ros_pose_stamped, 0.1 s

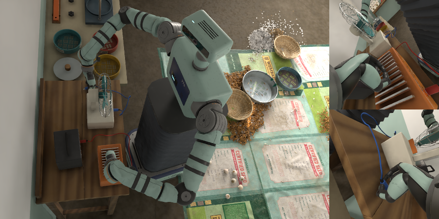R 433 -278 3, 25 3 -97, -11 99 0, 3, tips 14 27 90, 15 49 92, 5 37 54. L 440 182 112, -4 1 -100, 0 100 1, 0, tips 15 -32 89, 16 -46 89, 5 -36 61. Base. Camera 609 563 1469, -32 -36 -87, -92 34 20
right_pose: {position: {x: 0.4329, y: -0.2781, z: 0.0033}, orientation: {x: -0.057, y: 0.991, z: 0.007, w: 0.125}}
right_gripper: {position: 0.0034}
right_thumb: {thumb_x: 0.0145, thumb_y: 0.0265, thumb_z: 0.0899}
right_index: {index_x: 0.0153, index_y: 0.0486, index_z: 0.0916}
right_middle: {middle_x: 0.0054, middle_y: 0.0366, middle_z: 0.0539}
left_pose: {position: {x: 0.4403, y: 0.1817, z: 0.1116}, orientation: {x: -0.002, y: -1.000, z: -0.005, w: 0.019}}
left_gripper: {position: 0.0000}
left_thumb: {thumb_x: 0.0151, thumb_y: -0.0320, thumb_z: 0.0889}
left_index: {index_x: 0.0159, index_y: -0.0458, index_z: 0.0893}
left_middle: {middle_x: 0.0052, middle_y: -0.0362, middle_z: 0.0610}
base: {forward: 0.0000, left: 0.0000, turn_left: 0.000}

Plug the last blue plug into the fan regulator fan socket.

right_pose: {position: {x: 0.4210, y: -0.2762, z: 0.0171}, orientation: {x: -0.059, y: 0.991, z: 0.006, w: 0.123}}
right_gripper: {position: 0.0005}
right_thumb: {thumb_x: 0.0147, thumb_y: 0.0302, thumb_z: 0.0884}
right_index: {index_x: 0.0160, index_y: 0.0445, index_z: 0.0896}
right_middle: {middle_x: 0.0054, middle_y: 0.0366, middle_z: 0.0538}
left_pose: {position: {x: 0.4401, y: 0.1817, z: 0.1088}, orientation: {x: -0.002, y: -1.000, z: -0.006, w: 0.020}}
left_thumb: {thumb_x: 0.0150, thumb_y: -0.0298, thumb_z: 0.0904}
left_index: {index_x: 0.0147, index_y: -0.0486, index_z: 0.0909}
left_middle: {middle_x: 0.0048, middle_y: -0.0365, middle_z: 0.0607}
base: {forward: 0.0001, left: 0.0001, turn_left: 0.000}
